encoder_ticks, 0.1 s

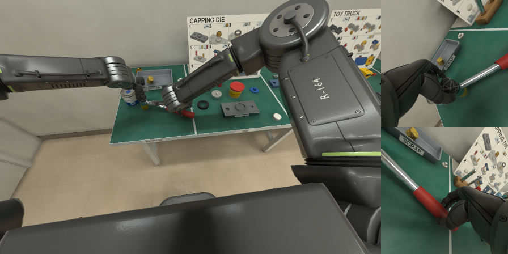R joints 109 8 -128 104 65 -69 125, 514 -21 31, 0 0 -100, 94 -35 0, 23, tips 12 21 104, 20 57 105, 5 57 105, -9 36 47, -18 35 42. L joints 111 39 -121 106 59 -54 66, 577 150 97, 6 14 -99, -97 22 -3, 27, tips 13 -12 105, 13 -66 106, 5 -37 60, -8 -34 54, -18 -34 48. Torso joints 584. Base. Camera 123 -9 491, 54 -7 -84, -13 -99 0
3291,2140,594,3229,2787,1259,3468,23,12,21,104,20,57,105,5,57,105,-9,36,47,-18,35,42,3311,2489,666,3255,2722,1433,2803,27,13,-12,105,13,-66,106,5,-37,60,-8,-34,54,-18,-34,48,584,0,0,2048

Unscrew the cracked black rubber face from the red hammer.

3288,2139,593,3226,2785,1260,3469,8,15,38,99,19,49,103,5,49,103,-9,36,46,-18,35,42,3316,2507,660,3233,2804,1518,2609,27,13,-11,105,13,-66,106,5,-37,61,-8,-34,55,-18,-33,50,584,0,0,2048
